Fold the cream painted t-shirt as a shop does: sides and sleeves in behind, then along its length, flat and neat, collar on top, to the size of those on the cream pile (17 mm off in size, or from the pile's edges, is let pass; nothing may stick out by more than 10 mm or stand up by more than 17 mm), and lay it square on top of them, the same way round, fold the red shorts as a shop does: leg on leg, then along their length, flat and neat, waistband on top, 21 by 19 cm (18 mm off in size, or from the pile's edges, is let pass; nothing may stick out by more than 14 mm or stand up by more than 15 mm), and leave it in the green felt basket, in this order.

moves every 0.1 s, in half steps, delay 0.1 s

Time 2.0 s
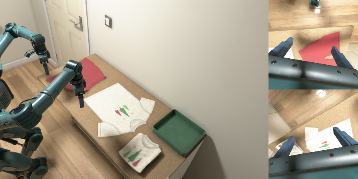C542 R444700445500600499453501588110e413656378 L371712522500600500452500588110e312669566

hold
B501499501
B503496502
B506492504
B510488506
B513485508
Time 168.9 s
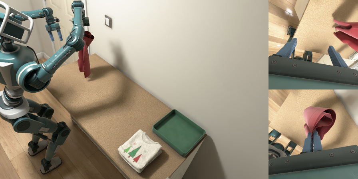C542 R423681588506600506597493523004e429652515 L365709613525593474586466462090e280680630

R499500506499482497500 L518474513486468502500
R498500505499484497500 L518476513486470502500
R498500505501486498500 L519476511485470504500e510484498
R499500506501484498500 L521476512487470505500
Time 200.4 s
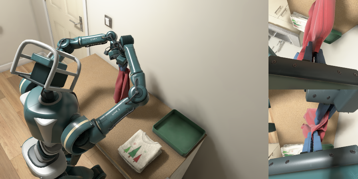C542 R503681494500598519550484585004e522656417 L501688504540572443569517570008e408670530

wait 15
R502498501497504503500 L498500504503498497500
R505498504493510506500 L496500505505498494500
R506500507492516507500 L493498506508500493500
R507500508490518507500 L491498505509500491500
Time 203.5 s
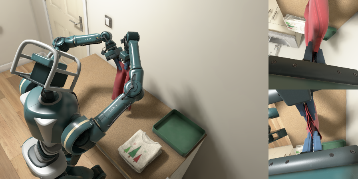C542 R506681497492599508570500572004e517656425 L499688505549573452570500572007e400670533

hold
R510500511502500496500 L510500511503500497500
R521502521505500494500 L522502523505500494500
R526504525508500493500 L529504528508500493500
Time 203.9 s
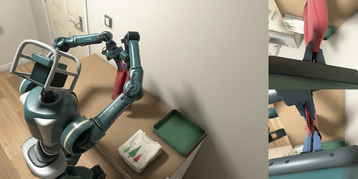C542 R508681499494599509570498572004e516656425 L500688507550573454570498572007e401670533

R526506525508500493500 L529506528508500493500
R524508524508502493500 L528508526509500491500
R522512525509502491500 L525510527509500491500
R521514522511500490500 L524512524509500489500
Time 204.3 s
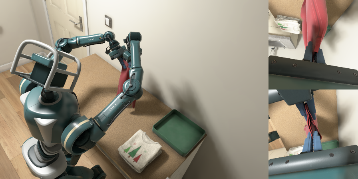C542 R513682504499599514570490571004e515657427 L506689513554573458570490571007e405671532

R518516519511500490500 L521516521511500490500
R516518514511500490500 L517518516511500490500
R512520512511500490500 L512520512511498490500
R507524508511500490500 L507524508509498489500
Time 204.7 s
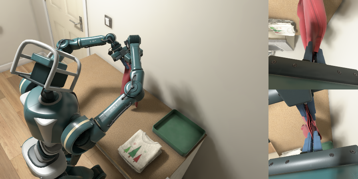C542 R517686508507597522568479570004e517658426 L510693517559572463569479570007e406673532

R501528503509500489500e519504478 L503530503509500489500
R497536497509500491500e521504472 L496540498509500489500
R493544492510500492500 L492546494509500489500
R488548488510500492500 L490548489509500491500
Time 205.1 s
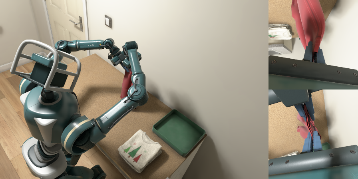C542 R517694508514594529566469568004e521660421 L510701518565569469566468568007e402676534

R485546484508502493500 L487546485507500494500
R482540481504500495500 L481540483503500497500e475504506
R478536477 L477534479
R475530473 L473530472
